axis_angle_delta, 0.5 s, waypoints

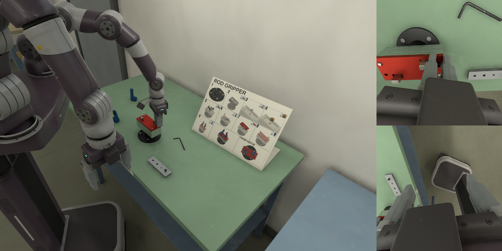R 308 -339 1086, 0 0 -100, -84 -54 0, 94. L 493 99 906, -1 0 -100, 26 -96 0, 13. Base. Camera 401 -806 1602, 20 76 -62, 97 -23 3

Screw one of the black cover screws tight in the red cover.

right position: 0.0 0.0 0.0
left position: -0.4 -1.0 0.0; rotation: 0.00 0.00 -1.00 66.7; gripper: 0.0
